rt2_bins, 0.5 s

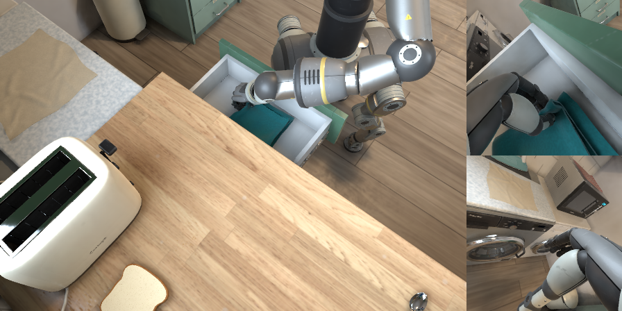R 550 23 1115, 1 0 -100, 100 0 1, 81, tips 13 -10 103, 18 89 104, 3 89 105, -11 90 102, -24 88 86. L 407 362 784, -12 0 -99, -70 71 9, 6, tips 13 -33 103, 18 -50 104, 4 -54 105, -10 -50 102, -23 -52 92. Camera 481 965 1696, -1 -43 -90, -99 9 -4

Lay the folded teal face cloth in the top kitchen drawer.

0 128 128 128 128 128 128 0 128 128 128 128 128 128 128 128 128 128 128 128 128 128 128 127 129 129 128 128 128 255 128 126 128 128 132 127 128 131 128 128 131 128 128 130 128
